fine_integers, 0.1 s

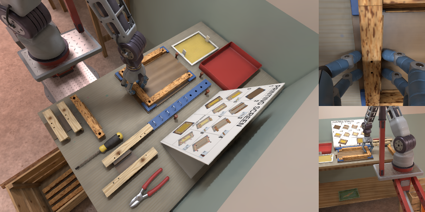R 694 211 859, 0 0 -100, -1 100 0, 34, tips 18 -25 145, 18 25 146, -18 25 146, -18 -25 145. Base. Camera 1036 -15 1505, -27 35 -90, 65 75 10
69373,21110,85881,119,-31400,-35,3408,1830,-2474,14545,1842,2533,14618,-1842,2511,14607,-1842,-2496,14522,0,0,0

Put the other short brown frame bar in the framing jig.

69377,21107,85886,119,-31400,-36,3723,1830,-2667,14644,1842,2631,14612,-1842,2717,14610,-1842,-2670,14644,-10,0,0
